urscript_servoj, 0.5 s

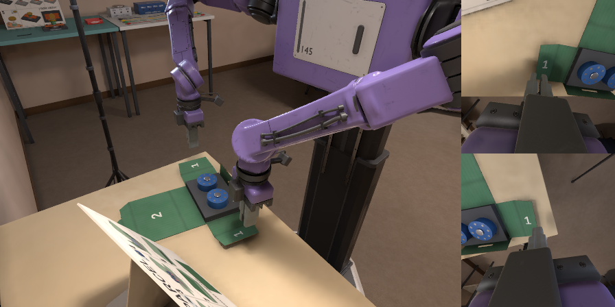R joints 122 76 20 133 -95 -64 92, 317 -296 75, 1 4 -100, -28 -96 -4, 0. L joints 100 17 51 105 74 59 -128, 410 40 77, 1 -4 -100, -29 -96 3, 9. Torso joints 843. Base. Camera 768 373 589, -55 -61 -57, -74 67 1
servoj([2.1263, 1.3328, 0.3435, 2.3172, -1.6618, -1.1205, 1.6089]) # right
rq_move(255) # right
servoj([1.7433, 0.2963, 0.8851, 1.8307, 1.2975, 1.0289, -2.2323]) # left
rq_move(230) # left
set_torso([0.843])
set_base([0.000, 0.000, 0.0000])

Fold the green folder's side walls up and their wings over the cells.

servoj([2.1347, 1.4953, 0.3116, 2.2128, -1.6249, -0.9824, 1.2956]) # right
servoj([1.6830, 0.3709, 0.8920, 1.9267, 1.1182, 0.8413, -2.0336]) # left
rq_move(0) # left
set_base([0.000, 0.000, 0.0001])
